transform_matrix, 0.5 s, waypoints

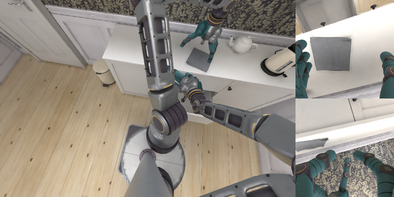R 117 596 985, -23 85 -47, -96 -12 26, 50, tips 0 -41 232, 37 164 207, 0 38 234, -37 164 207. L 198 802 1024, -4 3 -100, -95 30 4, 202, tips 0 120 232, 37 -117 235, 0 -116 235, -37 -117 234. Camera -39 62 1734, -7 36 -93, 98 19 0
right matrix: -0.170 -0.957 -0.235 0.117 -0.509 -0.119 0.852 0.596 -0.844 0.264 -0.467 0.985; gripper: 0.050; thumb: 0.000 -0.041 0.232; index: 0.037 0.164 0.207; middle: 0.000 0.038 0.234; ring: -0.037 0.164 0.207
left matrix: -0.299 -0.954 -0.036 0.198 -0.954 0.298 0.027 0.802 -0.015 0.043 -0.999 1.024; gripper: 0.202; thumb: 0.000 0.120 0.232; index: 0.037 -0.117 0.235; middle: 0.000 -0.116 0.235; ring: -0.037 -0.117 0.234

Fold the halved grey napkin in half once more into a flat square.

right matrix: -0.170 -0.956 -0.239 0.119 -0.510 -0.122 0.851 0.592 -0.843 0.266 -0.467 0.988; middle: 0.000 0.038 0.235
left matrix: -0.296 -0.954 -0.045 0.194 -0.955 0.296 0.018 0.801 -0.004 0.048 -0.999 1.028; thumb: 0.000 0.119 0.232; index: 0.037 -0.116 0.234; middle: 0.000 -0.117 0.235; ring: -0.037 -0.116 0.235
